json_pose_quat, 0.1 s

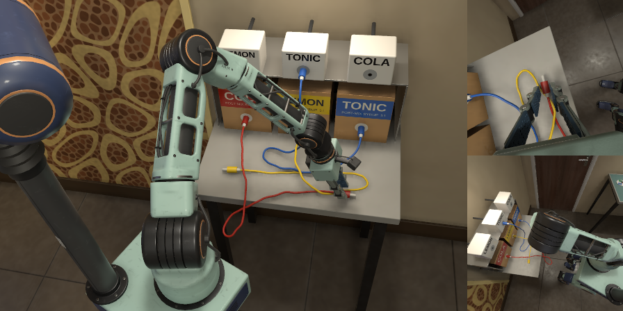R 525 -111 861, 26 -22 -94, -92 -35 -17, 25. Base. Camera -242 -425 1960, 49 44 -75, 58 -81 -10
{"arm": {"position": [0.525, -0.111, 0.861], "rotation": [0.015, 0.802, -0.572, 0.171], "gripper": 0.025}, "base": [0.000, 0.000, 0.000]}

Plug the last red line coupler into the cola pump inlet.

{"arm": {"position": [0.526, -0.110, 0.850], "rotation": [0.014, 0.802, -0.571, 0.172]}}
